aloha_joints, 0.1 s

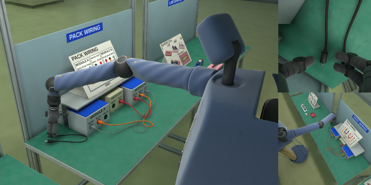R joints 87 15 -115 42 -62 15 3, 1071 -215 34, 13 5 -99, -51 86 -3, 46, tips 0 -35 160, 15 33 161, -15 33 162. Torso joints 805. Base. Camera -50 917 1124, 38 -80 -47, -90 -43 1
[1.524, 0.258, -2.011, 0.732, -1.078, 0.263, 0.044, 0.30, 0.000, -0.035, 0.160, 0.015, 0.033, 0.161, -0.015, 0.033, 0.162, 0.805, 0.000, 0.000, 0.000]

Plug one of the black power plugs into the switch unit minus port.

[1.505, 0.247, -2.016, 0.686, -1.060, 0.303, -0.001, 0.25, 0.000, -0.032, 0.158, 0.015, 0.030, 0.160, -0.015, 0.031, 0.161, 0.805, 0.000, 0.000, 0.000]
